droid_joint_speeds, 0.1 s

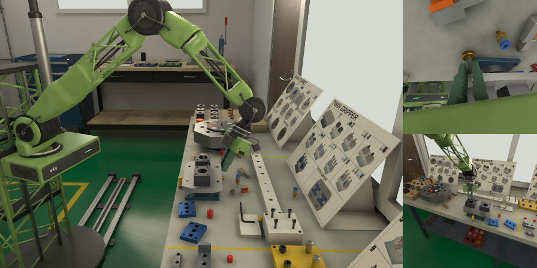R joints -9 47 89 -18 68 -26, 858 54 31, -33 -33 -88, 71 -70 0, 11. Torso joints 580. Camera 1154 -875 535, -35 87 -35, 93 37 0

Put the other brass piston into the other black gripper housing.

[-0.02, 0.01, -0.04, 0.01, 0.03, 0.00, 0.93, 0.000]
